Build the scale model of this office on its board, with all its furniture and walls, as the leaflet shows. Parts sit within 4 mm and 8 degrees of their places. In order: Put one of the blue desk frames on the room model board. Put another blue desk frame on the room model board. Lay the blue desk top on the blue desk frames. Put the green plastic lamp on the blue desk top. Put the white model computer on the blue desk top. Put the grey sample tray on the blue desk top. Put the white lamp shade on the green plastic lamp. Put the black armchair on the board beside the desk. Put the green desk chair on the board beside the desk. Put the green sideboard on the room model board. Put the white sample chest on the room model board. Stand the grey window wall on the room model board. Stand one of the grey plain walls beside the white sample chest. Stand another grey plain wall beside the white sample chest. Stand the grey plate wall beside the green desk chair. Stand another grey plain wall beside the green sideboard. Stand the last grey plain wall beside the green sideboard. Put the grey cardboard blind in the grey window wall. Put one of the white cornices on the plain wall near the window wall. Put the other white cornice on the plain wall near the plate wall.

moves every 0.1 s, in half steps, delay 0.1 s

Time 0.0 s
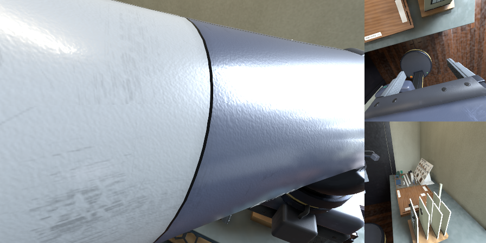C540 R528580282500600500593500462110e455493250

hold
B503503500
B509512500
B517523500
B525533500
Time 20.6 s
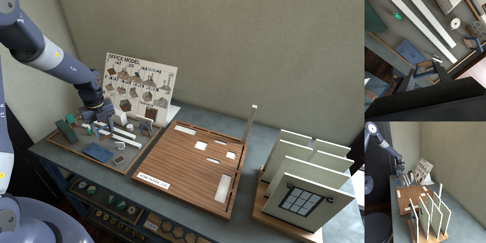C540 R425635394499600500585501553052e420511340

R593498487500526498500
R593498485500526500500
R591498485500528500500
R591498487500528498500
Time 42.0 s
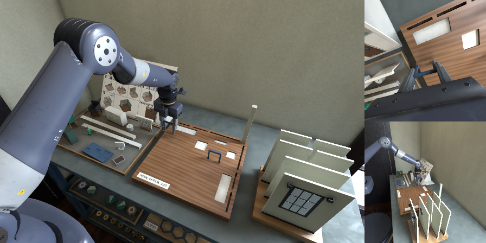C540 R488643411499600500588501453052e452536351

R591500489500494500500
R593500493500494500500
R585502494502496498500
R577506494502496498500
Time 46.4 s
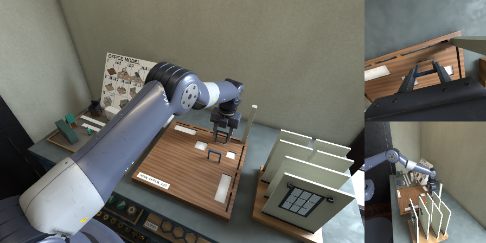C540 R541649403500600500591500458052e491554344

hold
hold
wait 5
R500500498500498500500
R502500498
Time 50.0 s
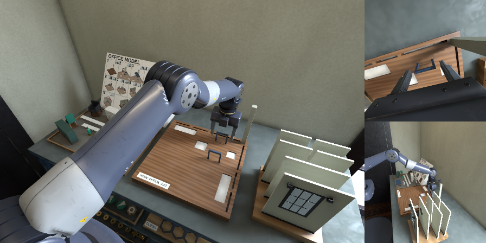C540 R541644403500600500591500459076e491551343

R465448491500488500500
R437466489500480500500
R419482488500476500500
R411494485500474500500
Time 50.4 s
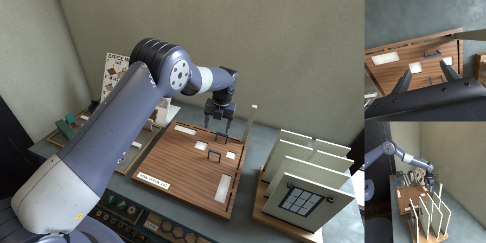C540 R526636401500600500597500474076e483538341

R411502485500474500500
R413504485500474500500
R411500483500472502500
R411498483500472502500
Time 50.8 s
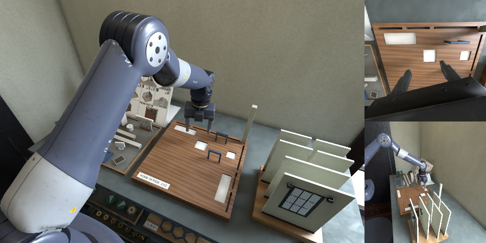C540 R509637398500600500600500492076e473527340

R413498481500474500500
R411498481500474500500
R409498481500474500500
R407498483500474502500
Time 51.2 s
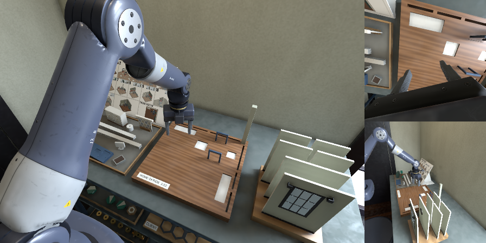C540 R487637394500600500599499515076e463520339

R407498483500472502500
R409500481500472500500
R411502483500474500500
R415502486500474502500
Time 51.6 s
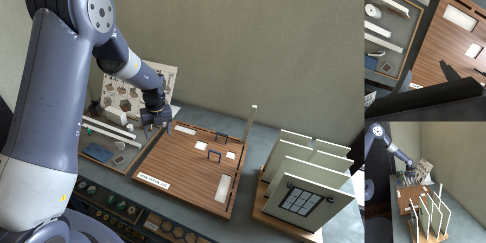C540 R467637391500600500594500535076e453515337

R417502488500472502500
R415502488500472500500
R414504492500472500500
R414506496500472502500
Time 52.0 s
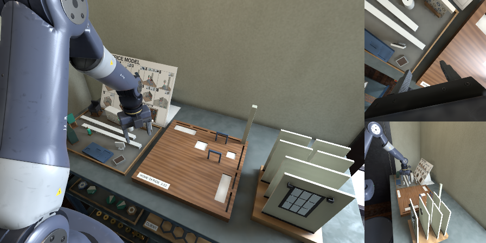C540 R450638390500600500585499552076e443513337

R416508500500472502500
R415508504500470500500
R413510506500470500500
R411512505500470502500
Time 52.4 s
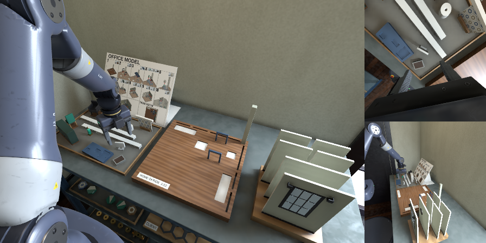C540 R431640391500600500571500570076e432514339

R413510504500470502500
R414510502500470500500
R422518502500474500500
R438528501500480502500
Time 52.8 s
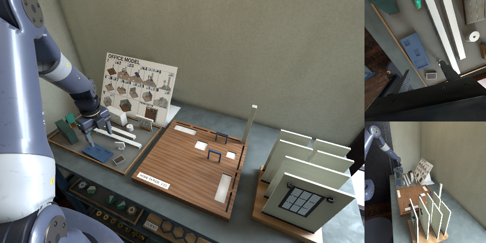C540 R412644392501600500554500584076e422518342

R466534501502490502500
R492530499
R502518498
R502506498500500500500
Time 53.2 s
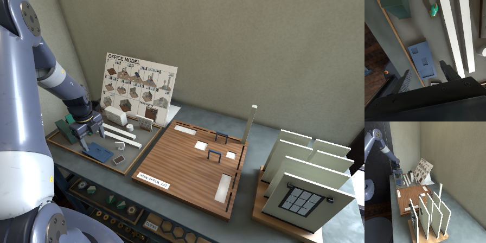C540 R407650392500600500550500586076e419522345

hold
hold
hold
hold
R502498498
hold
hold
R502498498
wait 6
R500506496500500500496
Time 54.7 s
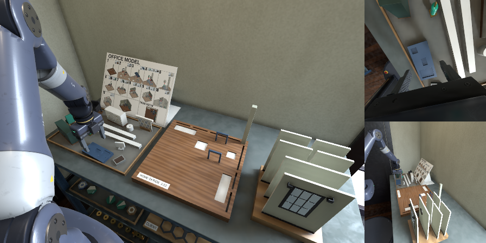C540 R407650392500600500550500587076e419522345

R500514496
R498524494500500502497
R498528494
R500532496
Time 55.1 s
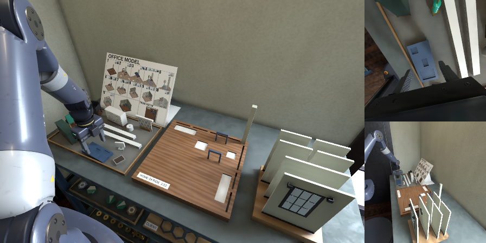C540 R407655392499600500550500586070e418525347

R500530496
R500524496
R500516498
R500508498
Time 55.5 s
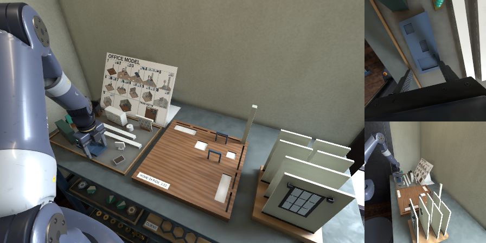C540 R407660391500600500550500586070e417528350

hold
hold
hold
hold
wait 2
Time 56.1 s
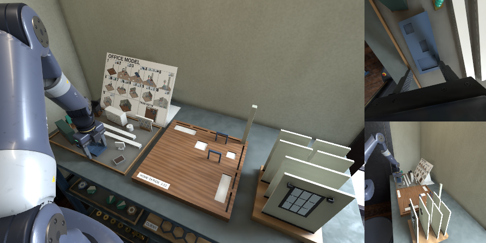C540 R407660391500600501550499586070e417528350

hold
R500498498498498502504
R500488498
R494482504
R485482511
R479490518
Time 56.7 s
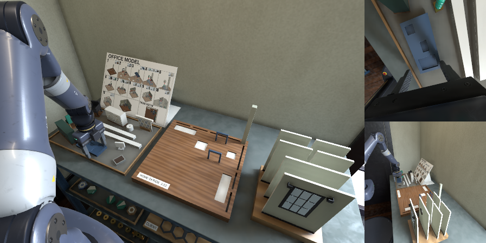C540 R406658392500600500549500587074e417527349

R476498520500498500500
R474502522
R474500520500498500500
R479500516
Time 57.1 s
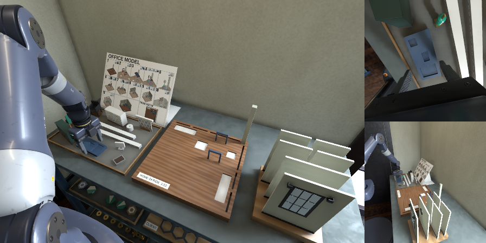C540 R400658397500600500549500587074e414530350

R485500511
R492500505
hold
hold
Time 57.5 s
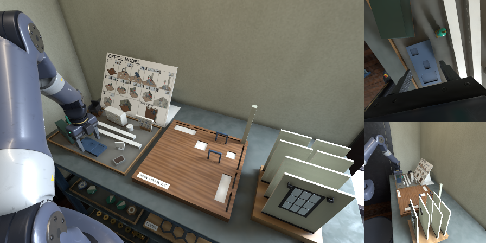C540 R397658400500600500548500588074e412532351

hold
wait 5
R500504498
R500510500500498500500
R500516500
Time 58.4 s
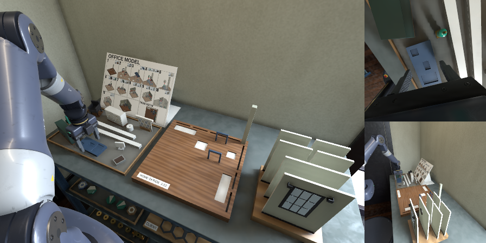C540 R397660400500600500547500588074e412533351

R500518500
R500516500
R502512498500498500500
R502506498
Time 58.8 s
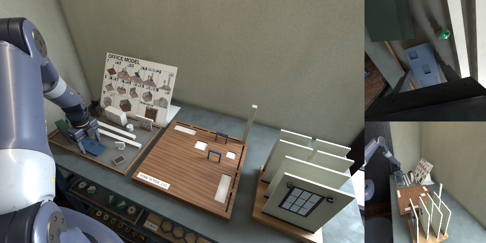C540 R397663400500600500547501588074e412535353

hold
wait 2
R500498498502500500494
hold
R500498498500500500494
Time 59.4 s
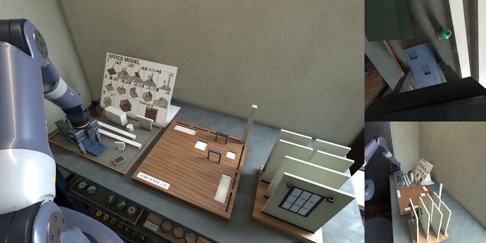C540 R397663400500600500547500588068e412535353

hold
R502498498500500500494
hold
R502498498500500500494
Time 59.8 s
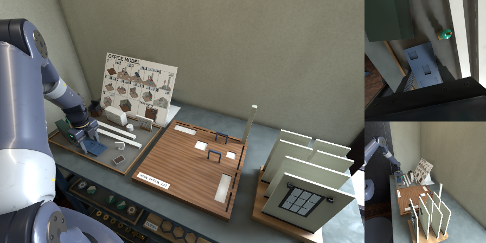C540 R397663400500600500547500588060e412535353

hold
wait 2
R502484496
R504464496
R508444495
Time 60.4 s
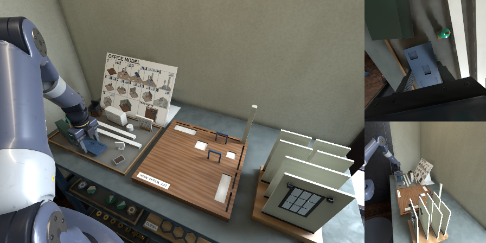C540 R397660400500600500547500588059e412533352

R513430493
R525422492500506500500
R541428491500512500500
R561454493500520500500
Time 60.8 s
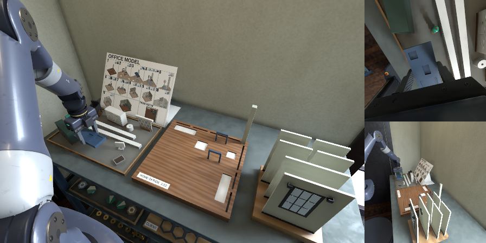C540 R403644398500600500551500586059e417522344

R579478494500528500500
R587488494500532500500
R585488496500532500500
R582490498500532500500
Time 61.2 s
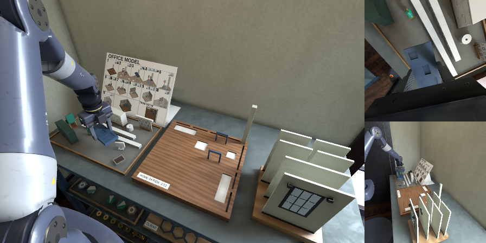C540 R420641397499600500569500572059e427518342

R582492500500532500500
R583494496500532498500
R581494492500532498500
R581492494500532500500
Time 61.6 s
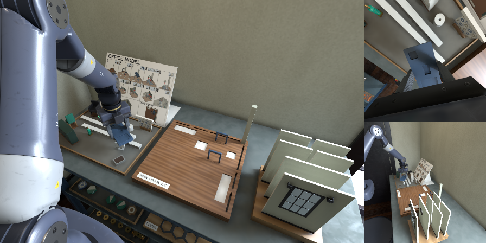C540 R438639397500600500585500553059e437516341

R582490498500532500500
R584490498500534500500
R583490494500532500500
R583492492500532498500
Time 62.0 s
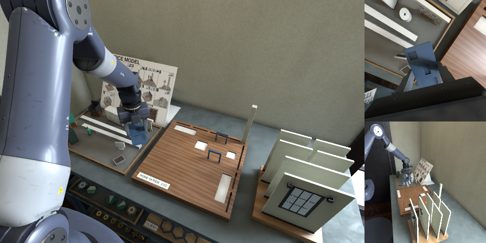C540 R459637396499600500596501527059e447516340

R583494494500532498500
R581494494500532500500
R583492492500532500500
R583494496500532498500
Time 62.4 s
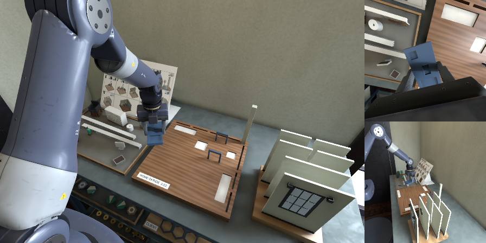C540 R475636395499600500600501506059e456517339

R584496500500530498500
R588500503500530500500
R590500505500528500500
R592502503500526500500
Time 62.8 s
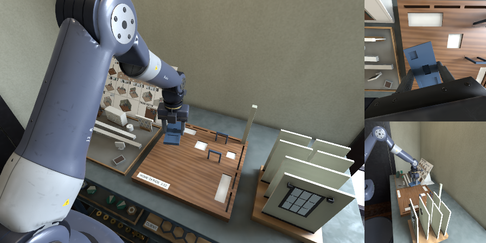C540 R494636395499600500599501483059e466521339

R592502503500526500500
R586506504500524500500
R576506506500522498500
R558504502500518498500
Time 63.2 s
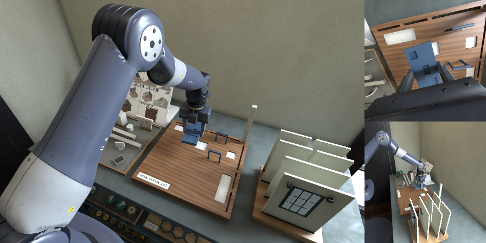C540 R515638396499600500593501463059e476529340

R540502499500512500500
R522500500
R506500498500502500500
hold
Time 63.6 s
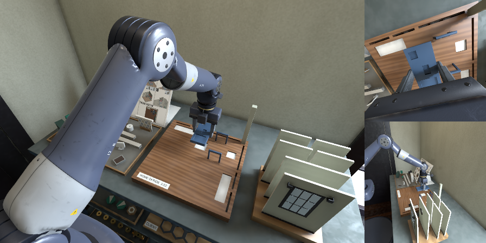C540 R519638396499600500591501459059e479531340

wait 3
R498498498
R496498498
hold
hold
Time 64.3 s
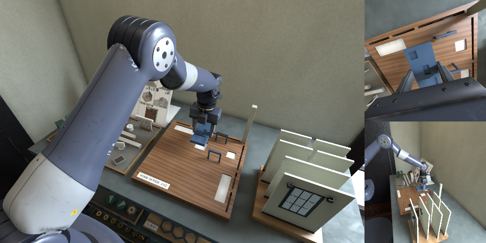C540 R519638396499600500591501459059e479531340

hold
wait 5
R508498497
R517496493
R527498490
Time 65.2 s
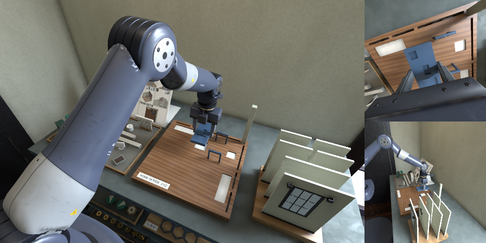C540 R520638396499600500591501459059e480532340

R535500487502500498500
R537500487
R535500489
R531502490
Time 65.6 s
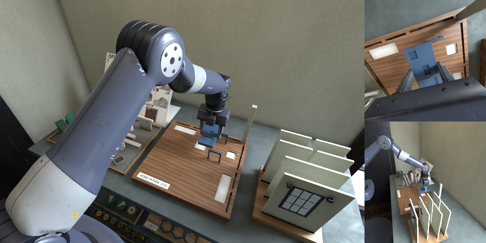C540 R528638393500600500591501459059e484534338

R529502490
R525502490
R521504492
R515506493
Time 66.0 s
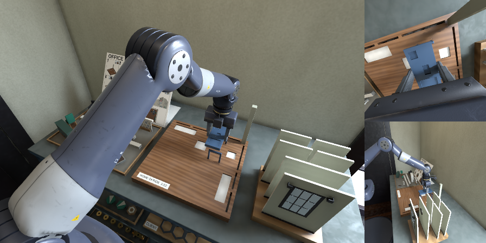C540 R534639392500600500591500459059e487536337

R513508493
R508506495
R506506496
hold
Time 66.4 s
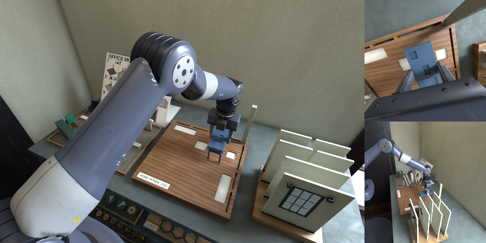C540 R536641391500600500591500459059e488538337

hold
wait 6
R498500498
R498502498
R498504498
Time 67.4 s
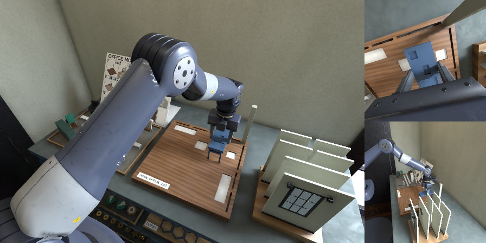C540 R536642391500600500591500459059e488538337

R496504500
R496502500
R498502500
hold
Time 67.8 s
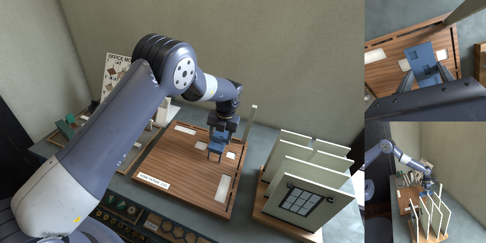C540 R536643391500600500591500459059e488538338

hold
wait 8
R500500498
hold
R498502496
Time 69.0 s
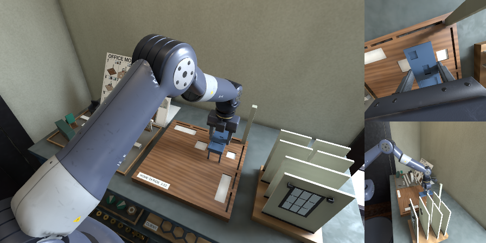C540 R536643391500600500591500459059e488538338

R498502496
R498502498
R498504498
R498504500
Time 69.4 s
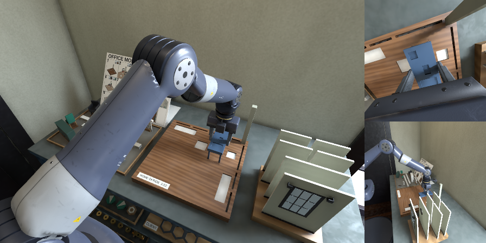C540 R536644391500600500591500459059e489539338

hold
hold
R500498498
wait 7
R498500498
R498502498
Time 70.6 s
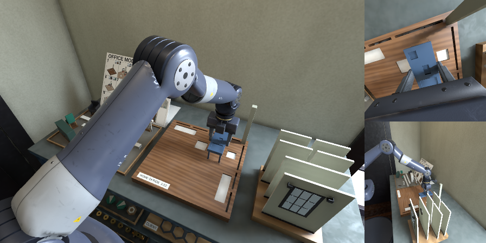C540 R536645391500600500591500459059e489539338

R498504500
hold
R498504498500500500500
hold
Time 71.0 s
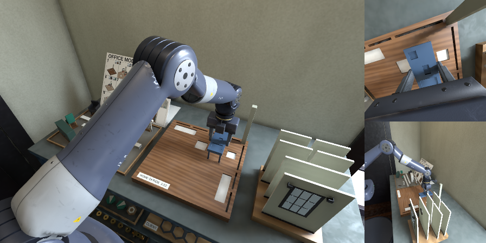C540 R536645391500600500591500459059e489539338

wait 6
R498502500500500500514
hold
R498498500
hold
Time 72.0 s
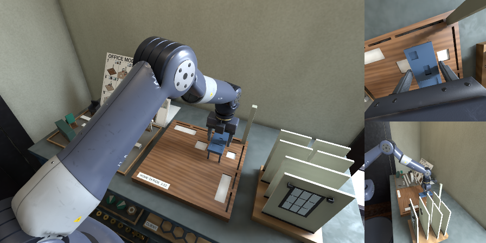C540 R535645391500600500591500459073e489539338

hold
R500498498
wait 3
R500484498
R496468500500500500494
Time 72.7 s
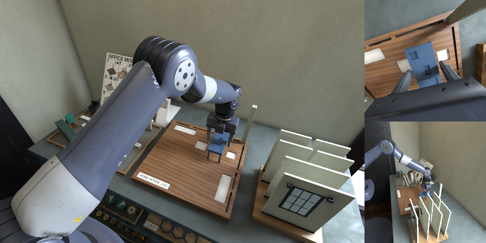C540 R535645391500600500591500459073e488539338

R476462502
R451466506
R429480509500500500494
R415496510
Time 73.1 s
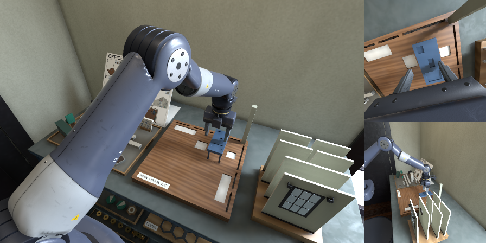C540 R526637393500600500591500459061e482531337

R409500513500500500494
R406498517
R404498519500500500494
R406500517
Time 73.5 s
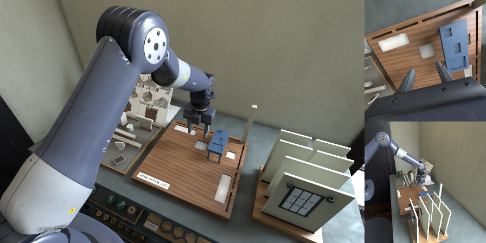C540 R508637396500600500591500459051e472526340

R409502515500500502494
R411502515
R412500518502500500494
R412502518
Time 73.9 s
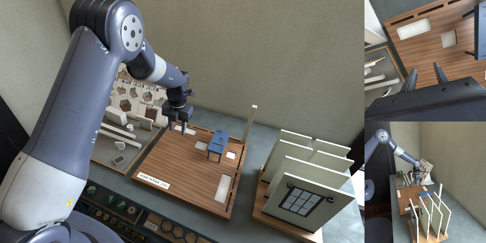C540 R488638400500600500591500459039e461523342

R409502515500500502497
R411502511
R411502511
R409502513
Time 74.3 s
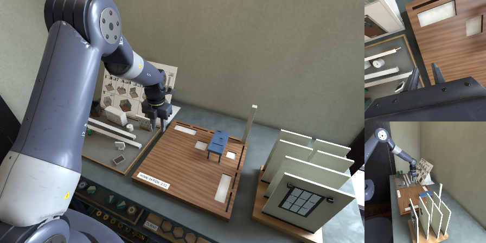C540 R468639404500600500591500459034e451522345

R409502513
R411500511
R413500514
R413502516500502500500
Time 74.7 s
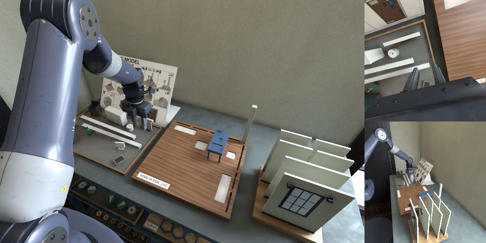C540 R448639408500600500591500459034e441523347

R411502515
R409502513
R411502513
R411504515
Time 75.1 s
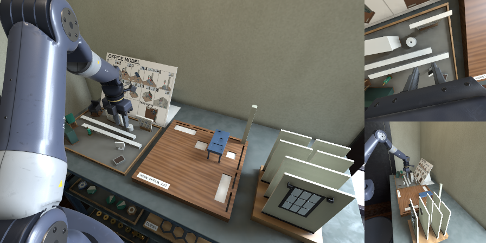C540 R428640412500600499591499458034e430525349

R411504513
R411506511
R411502511502502502500
R413504514
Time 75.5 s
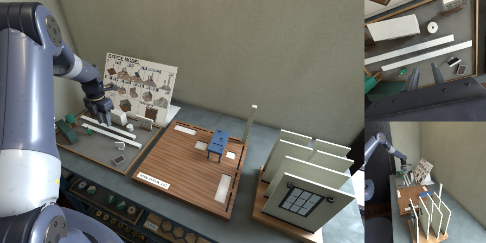C540 R406642416500600500591500458034e419530351

R421514512
R431524509500500500500
R449526508
R467522506
